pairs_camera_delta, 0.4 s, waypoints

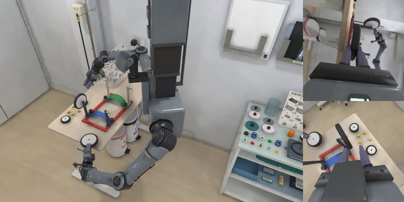R -521 -120 1799, -53 83 18, -63 -52 58, 36. L -452 329 1624, -14 -65 75, 2 -76 -65, 20. Base. Camera 2228, -1 -75 -66

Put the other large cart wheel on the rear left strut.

R: position x=+0 y=+0 z=+0 | L: position x=+30 y=-120 z=-46 rotation rx=-1.1 ry=-8.9 rz=+24.7 grip=-20 | base forward=+0 left=+0 turn_left=+0.0
